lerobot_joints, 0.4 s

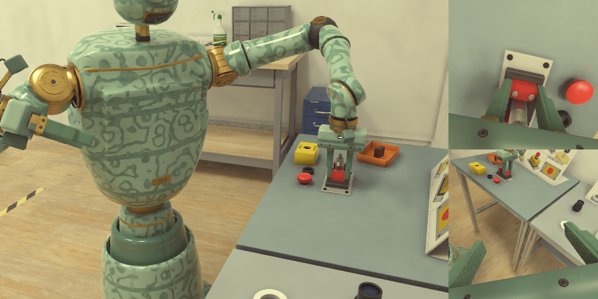R joints 44 58 6 115 -96 105 -87, 451 -266 1100, 24 85 -47, 93 -7 35, 110. L joints -43 126 40 104 -97 78 -37, 501 343 891, 0 1 -100, -80 -60 0, 33. Torso joints 237. Base. Camera 1137 -409 1345, -78 50 -38, 54 84 -2
{"right_j1.pos": 44.3, "right_j2.pos": 57.6, "right_j3.pos": 5.9, "right_j4.pos": 114.5, "right_j5.pos": -95.8, "right_j6.pos": 104.8, "right_j7.pos": -86.6, "right_grip.pos": 100, "left_j1.pos": -42.8, "left_j2.pos": 126.2, "left_j3.pos": 39.6, "left_j4.pos": 103.9, "left_j5.pos": -96.8, "left_j6.pos": 78.0, "left_j7.pos": -37.5, "left_grip.pos": 30, "t1.pos": 237.2, "forward.pos": 0.0, "left.pos": 0.0, "turn_left.pos": 0.0}

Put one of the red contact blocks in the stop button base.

{"right_j1.pos": 44.3, "right_j2.pos": 57.6, "right_j3.pos": 5.8, "right_j4.pos": 114.5, "right_j5.pos": -95.8, "right_j6.pos": 104.7, "right_j7.pos": -86.6, "right_grip.pos": 100, "left_j1.pos": -43.1, "left_j2.pos": 126.4, "left_j3.pos": 39.6, "left_j4.pos": 103.8, "left_j5.pos": -96.8, "left_j6.pos": 77.8, "left_j7.pos": -36.7, "left_grip.pos": 45, "t1.pos": 237.3, "forward.pos": -0.1, "left.pos": 0.0, "turn_left.pos": 0.0}
